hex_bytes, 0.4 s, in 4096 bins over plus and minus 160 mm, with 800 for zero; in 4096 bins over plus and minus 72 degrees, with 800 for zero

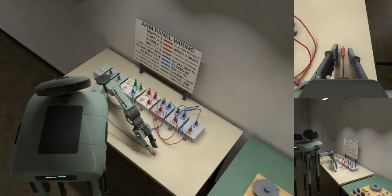R 117 1525 978, 50 77 -41, -64 0 -77, 28. Base. Camera 1586, 4 74 67, 100 -6 0

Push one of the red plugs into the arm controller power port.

6FF80E9118077FD7F9C3D800800800
